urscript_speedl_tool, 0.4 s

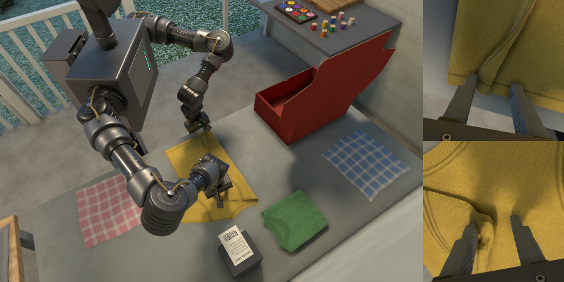R -7 972 412, 13 99 8, -91 15 -39, 40. L -100 974 730, 10 99 6, -85 12 -51, 40. Base. Camera 1777, -4 82 58, 100 5 0

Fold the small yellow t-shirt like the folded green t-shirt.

speedl(in_tool([-0.013, 0.056, -0.004, -0.17, 0.01, -0.06]), a=5) # right
rq_move(162) # right
speedl(in_tool([0.006, 0.049, -0.002, -0.15, -0.01, 0.00]), a=5) # left
rq_move(163) # left
set_base([0.000, 0.000, 0.000])
